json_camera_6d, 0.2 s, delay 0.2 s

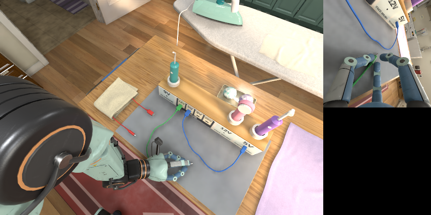R 83 210 592, 88 7 46, 35 56 -75, 15, tips 0 -16 146, 14 8 146, -13 7 147. Base. Camera 661, -3 -45 -89
{"arm": {"position": [0.083, 0.210, 0.592], "rotation": [0.310, -0.827, -0.469, 0.349, 0.558, -0.753], "gripper": 0.015, "thumb": [0.000, -0.016, 0.146], "index": [0.014, 0.008, 0.146], "middle": [-0.013, 0.007, 0.147]}, "base": [0.000, 0.000, 0.000]}

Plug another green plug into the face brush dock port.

{"arm": {"position": [0.083, 0.212, 0.595], "rotation": [0.310, -0.827, -0.469, 0.349, 0.558, -0.753], "gripper": 0.015, "thumb": [0.000, -0.016, 0.146], "index": [0.014, 0.008, 0.146], "middle": [-0.013, 0.008, 0.147]}, "base": [0.000, 0.000, 0.000]}
